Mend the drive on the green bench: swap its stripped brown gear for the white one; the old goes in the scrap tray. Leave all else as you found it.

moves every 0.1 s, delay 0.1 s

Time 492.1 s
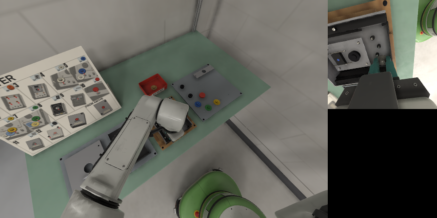C564 R505630282500600500555501416022e469548212 E466564

R501476501500500500505
R506474506
R512476513
R523484523
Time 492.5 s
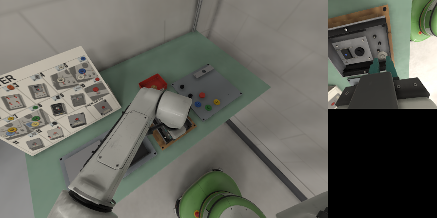C564 R506621283500600500555501416022e467544213 E466564

R531494531500500500497
R535500535
R534501535
R534500535500500500507
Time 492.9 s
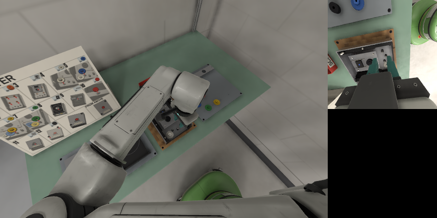C564 R517617295500600500555501416027e465549231 E466564

R534500535
R534500535
R532500533
R529499530
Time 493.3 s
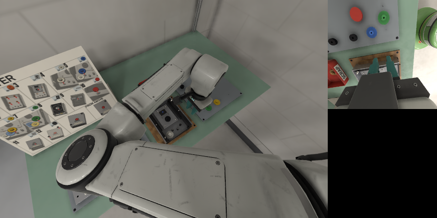C564 R531617309500600500555500416024e469556255 E466564

R526500527
R519508521
R513515514
R506517507e506506507
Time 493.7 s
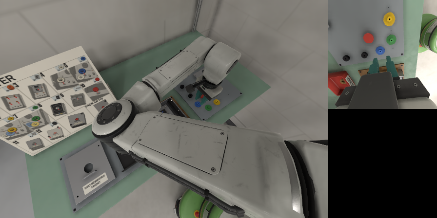C564 R542619320500600500555500416024e476560271 E466564

R502516502
R499513500
R500509499
R500504500
